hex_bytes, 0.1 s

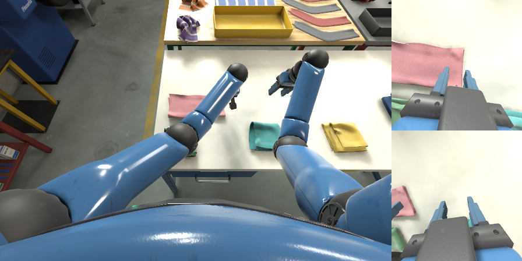R 371 632 538, -14 97 22, 99 14 1, 50. L 125 675 541, -10 95 30, 99 12 -4, 37. Base. Head 0 62. Camera 1543, 0 88 47, 100 0 0

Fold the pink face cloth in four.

80080080080080080076F8008008008008008008CE800800800800800
